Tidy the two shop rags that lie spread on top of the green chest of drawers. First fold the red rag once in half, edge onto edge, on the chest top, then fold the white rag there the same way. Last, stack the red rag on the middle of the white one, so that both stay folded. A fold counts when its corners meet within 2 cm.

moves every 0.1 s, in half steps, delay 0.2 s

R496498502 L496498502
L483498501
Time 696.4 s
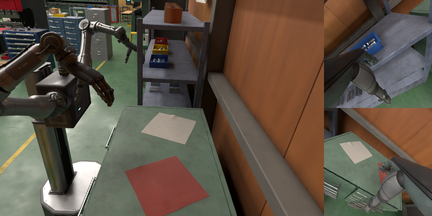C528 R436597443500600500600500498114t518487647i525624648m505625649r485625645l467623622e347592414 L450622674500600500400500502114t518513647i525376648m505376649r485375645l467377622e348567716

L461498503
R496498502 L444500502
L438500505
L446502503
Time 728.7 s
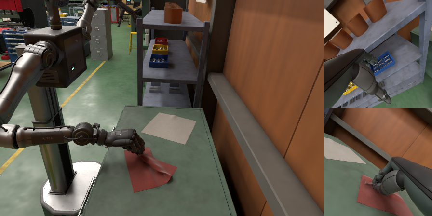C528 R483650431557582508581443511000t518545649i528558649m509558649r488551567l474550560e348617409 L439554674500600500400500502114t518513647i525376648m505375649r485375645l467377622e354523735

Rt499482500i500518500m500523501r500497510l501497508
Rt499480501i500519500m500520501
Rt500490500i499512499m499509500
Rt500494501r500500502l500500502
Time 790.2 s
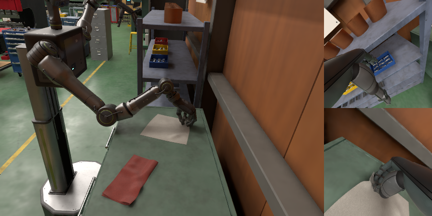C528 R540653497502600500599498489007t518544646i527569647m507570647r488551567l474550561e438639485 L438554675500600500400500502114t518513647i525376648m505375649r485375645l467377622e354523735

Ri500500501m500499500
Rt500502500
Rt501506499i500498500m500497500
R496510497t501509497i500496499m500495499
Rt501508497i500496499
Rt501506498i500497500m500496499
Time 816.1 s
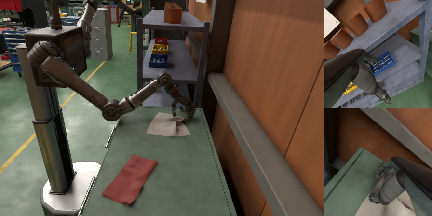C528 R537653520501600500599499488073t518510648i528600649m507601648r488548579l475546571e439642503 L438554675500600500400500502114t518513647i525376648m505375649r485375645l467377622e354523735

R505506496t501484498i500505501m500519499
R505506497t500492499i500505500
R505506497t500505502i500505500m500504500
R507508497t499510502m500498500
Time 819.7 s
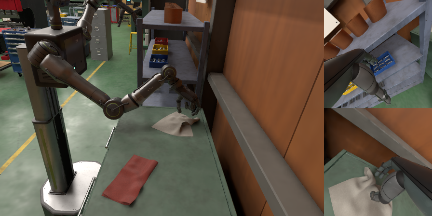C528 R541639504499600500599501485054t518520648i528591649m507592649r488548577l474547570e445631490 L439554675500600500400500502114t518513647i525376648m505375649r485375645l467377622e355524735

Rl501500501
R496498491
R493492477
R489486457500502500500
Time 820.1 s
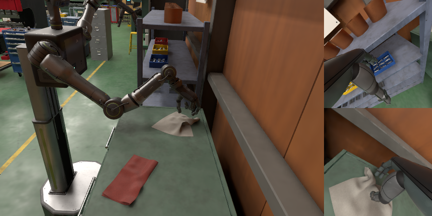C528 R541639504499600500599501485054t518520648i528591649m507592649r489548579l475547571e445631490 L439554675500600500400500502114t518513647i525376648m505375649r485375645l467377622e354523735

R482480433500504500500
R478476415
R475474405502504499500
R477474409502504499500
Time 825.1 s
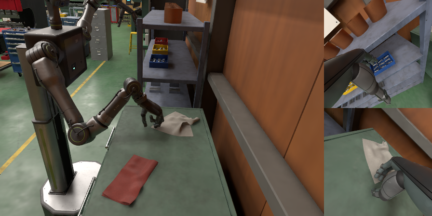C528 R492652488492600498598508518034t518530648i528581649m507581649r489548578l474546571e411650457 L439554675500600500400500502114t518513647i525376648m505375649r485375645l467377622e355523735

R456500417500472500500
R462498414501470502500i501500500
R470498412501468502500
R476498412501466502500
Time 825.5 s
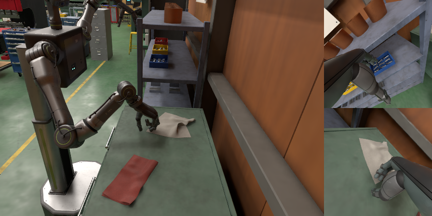C528 R486652477493600497595508531034t518530648i528581650m508582649r489548578l474546571e402644442 L439554675500600500400500502114t518513647i525376648m505375649r485375645l467377622e355524735

R482498414500466500500
R483498417500468500500
R487496425502472499500i499501499
R489498439502478499500
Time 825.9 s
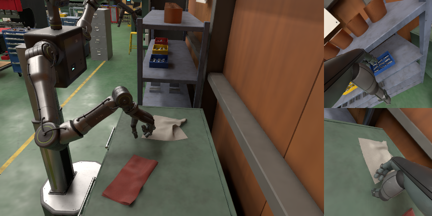C528 R482652463492600495587509549034t518530648i529581650m508582649r489548578l474546571e393633427 L439554674500600500400500502114t518513647i525376648m505375649r485375645l467377622e355524735

R491498453500484500500
R494498474
hold
Ri500500501
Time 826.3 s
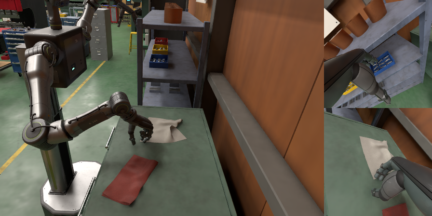C528 R480652452493600495579508561034t518530648i528582649m508582649r489548578l474546571e388626420 L439553674500600500400500502114t518513647i525376648m505375649r485375645l467377622e354523735

hold
hold
hold
R497480499503502496500t500499500m500501500
R498462501505502496500
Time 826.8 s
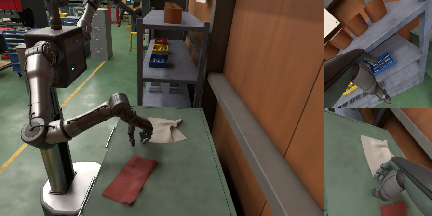C528 R480652450493600494578509562035t518530648i528582650m508582649r489548578l474546571e388625420 L439554674500600500400500502114t518513647i525376648m505375649r485375645l467377622e354523735

R510442513506506493500
R527436529506510493500
R549446552506518493500
R568462570504526494500
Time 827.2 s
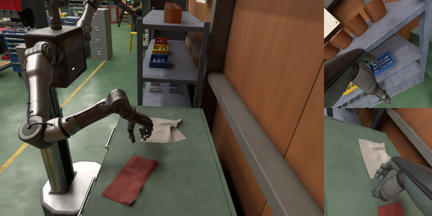C528 R481646451496600497579505561036t518529648i528582650m508582649r489548578l474546571e387622418 L439553674500600500400500502114t518513647i525376648m505375649r485375645l467377622e355523735

R581474583503530496500
R589478591501530497500
R590478593501530497500
R590478593500530496500
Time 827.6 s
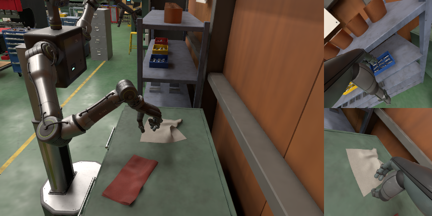C528 R493640462498600500587502549036t518529648i528582650m508582649r489548578l474546571e399626425 L439554674500600500400500502114t518513647i525376648m505375649r485375645l467377622e354523735

R590482593500528496500
R590488593498528496500
R593494594499528498500
R592498592499528498500
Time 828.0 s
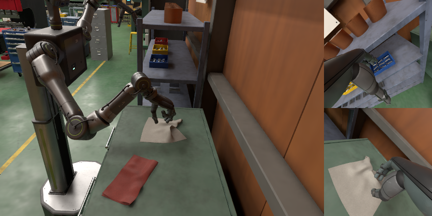C528 R508637478500600501594500533036t518529648i528582650m508582649r489548578l474546571e418632443 L439554674500600500400500502114t518513647i525376648m505375649r485375645l467377622e354523735

R585498586499526498500
R575500575497524499500
R560500562497520499500
R547500549499516498500
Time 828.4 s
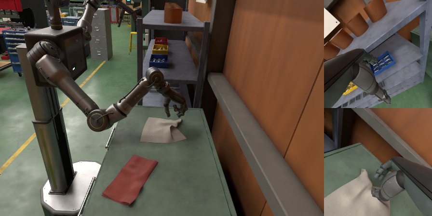C528 R524637493500600501598500518036t518529648i528582650m508583649r489548578l474546571e433635465 L439554675500600500400500502114t518513647i525376648m505375649r485375645l467377622e355524735

R533500533499512498500
R523500520499508498500
R511500510
hold
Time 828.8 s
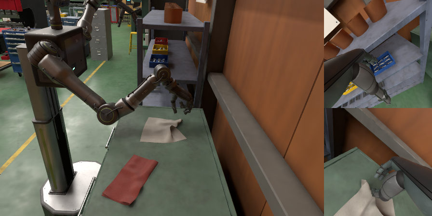C528 R532637501500600500600500508036t518529648i528582650m508583649r489548578l474546571e440633479 L439554675500600500400500502114t518513647i525376648m505375649r485375645l467377622e355524735

hold
hold
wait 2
R498500496
hold
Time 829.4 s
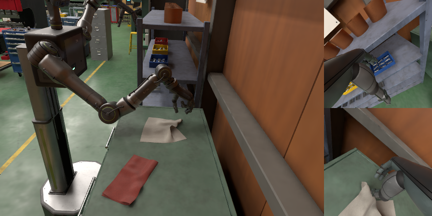C528 R534637502500600500600500507036t518529648i528582650m508583649r489548578l474546571e441633481 L439554675500600500400500502114t518513647i525376648m505375649r485375645l467377622e355524735

hold
R497502499500508500500t500502500i500499500m500498500
R496506502500516500500
R496512506500526500500m500499500
R498516510500532500500
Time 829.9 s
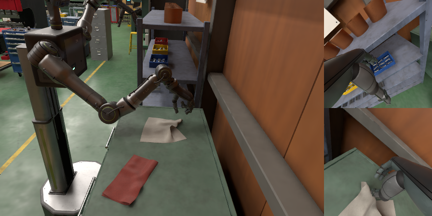C528 R534637502500600500600500505034t518530648i528582650m508582649r489548578l474546571e441633481 L439554675500600500400500502114t518513647i525376648m505375649r485375645l467377622e354523735

R497520512499536498500
R498522514499540498500
R497522512499542498500
R499522512500542500500
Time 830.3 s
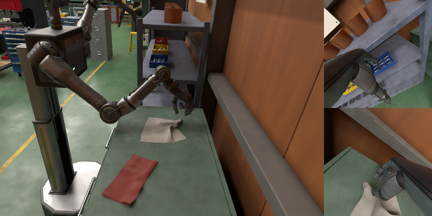C528 R534640504500600500599500487033t518531648i528581650m507581649r489548578l474546571e441636487 L439554675500600500400500502114t518513647i525376648m505375649r485375645l467377622e354523735

R498524510498538501500
R498528510498534501500
R497536508498522501500
R497544504
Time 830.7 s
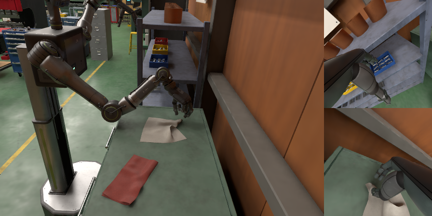C528 R534644506500600500593500464033t518531648i528581650m508581649r489548578l474546571e440638495 L439554675500600500400500502114t518513647i525376648m505375649r485375645l467377622e354523735

R496542502
R496532497
R496516497
hold
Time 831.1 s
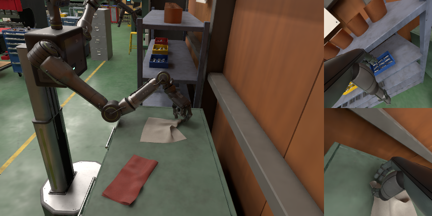C528 R534651507500600500590500457033t518531648i528581650m508581649r489548578l474546571e438641500 L439554675500600500400500502114t518513647i525376648m505375649r485375645l467377622e354523735

hold
R497500499
hold
hold
R497498495t500504500i500495500m500496500
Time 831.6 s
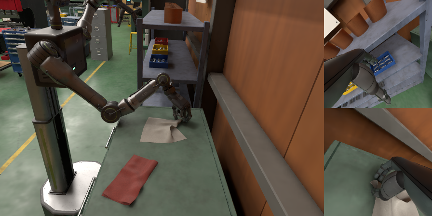C528 R534653507500600500590500457033t518531648i528581650m508581649r489548578l474546571e438643500 L439554675500600500400500502114t518513647i525376648m505375649r485375645l467377622e354523735

R496498491t500506500i500494500m500495500
R495498489i500493500m500495500
R493498490t500505500i500493500m500495500
Rt500505500i500493500m500495500
Rt500505500i500493500m500495500
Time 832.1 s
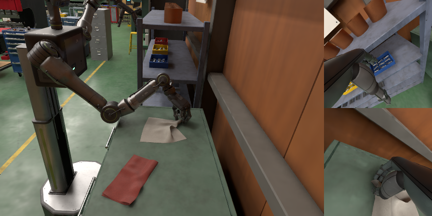C528 R534653507500600500590500457023t518536648i528575650m507576649r489548578l474546571e437643500 L439554675500600500400500502114t518513647i525376648m505375649r485375645l467377622e354523735

Rt500505500i500493500m500495500
Rt500506500i500493500m500495500
Rt500506500i500492500m500495500
R498500496t500506500i500492499m500494500
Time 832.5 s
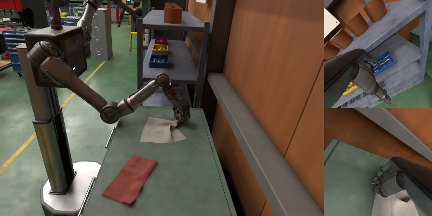C528 R533653506500600500590500457010t518541648i528567650m507570649r489548578l474546571e437643499 L439554675500600500400500502114t518513647i525376648m505375649r485375645l467377622e354523735

Rt500506500m500494500
Rt500507499m500494500
Rt500509499m500494500
Rt500507498i499500500m500497498
